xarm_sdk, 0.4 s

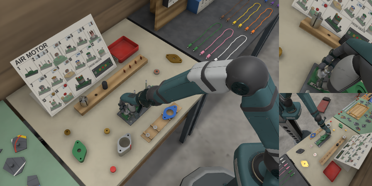R 554 -306 49, 16 11 -98, 67 -74 2, 19, tips 10 29 124, 22 62 125, 4 64 124. Base. Camera 514 237 964, -2 -58 -82, -100 3 0
arm.set_servo_cartesian([554.2, -305.6, 49.1, 178.6, -11.1, 42.1])
arm.set_gripper_position(167)
arm.move_thumb(9.7, 29.1, 123.5)
arm.move_index(22.5, 62.0, 124.9)
arm.move_middle(3.6, 64.0, 124.0)
base.move(0.0, 0.0, 0.0)

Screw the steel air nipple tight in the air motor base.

arm.set_servo_cartesian([553.9, -307.6, 50.0, 179.0, -10.7, 42.6])
arm.set_gripper_position(113)
arm.move_thumb(8.8, 28.1, 123.6)
arm.move_index(22.5, 63.2, 124.9)
arm.move_middle(3.6, 65.0, 124.0)
